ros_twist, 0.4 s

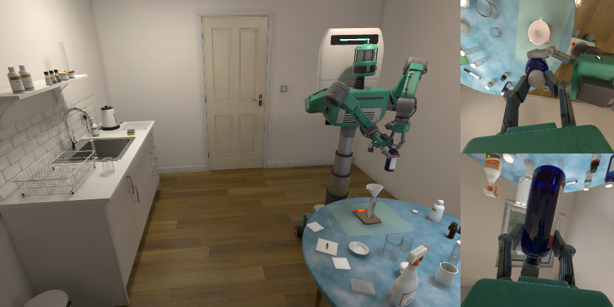R 511 -1 416, 88 20 -42, -23 97 0, 46. L 504 -1 470, 0 0 -100, -90 -44 0, 27. Base. Camera 1752 -969 1010, -91 6 -40, 7 100 -1

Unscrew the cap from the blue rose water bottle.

right_twist: {linear: {x: 0.000, y: 0.000, z: 0.000}, angular: {x: 0.00, y: 0.00, z: 0.00}}
right_gripper: {position: 0.037}
left_twist: {linear: {x: -0.003, y: 0.016, z: 0.041}, angular: {x: 0.00, y: 0.00, z: -0.24}}
left_gripper: {position: 0.000}
cmd_vel: {linear: {x: 0.000, y: 0.000}, angular: {z: 0.000}}
